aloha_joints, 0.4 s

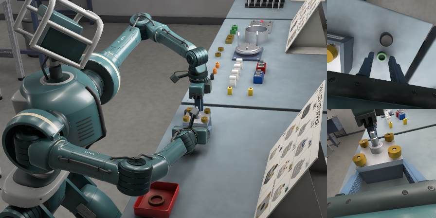R joints 84 11 -102 93 -37 10 -63, 398 218 27, -4 95 -30, 100 5 0, 84. L joints -35 110 34 117 103 -81 39, 379 357 24, 0 0 -100, -5 100 0, 35. Torso joints 280. Base. Camera 798 -1342 943, -28 84 -46, 96 28 -7
[-0.618, 1.912, 0.592, 2.033, 1.797, -1.405, 0.685, 0.31, 1.463, 0.192, -1.780, 1.631, -0.640, 0.168, -1.094, 0.76, 0.280, 0.000, 0.000, 0.000]

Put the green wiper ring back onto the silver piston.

[-0.631, 1.911, 0.584, 2.036, 1.785, -1.386, 0.686, 0.31, 1.457, 0.194, -1.775, 1.633, -0.642, 0.168, -1.099, 0.67, 0.280, 0.000, 0.000, 0.000]
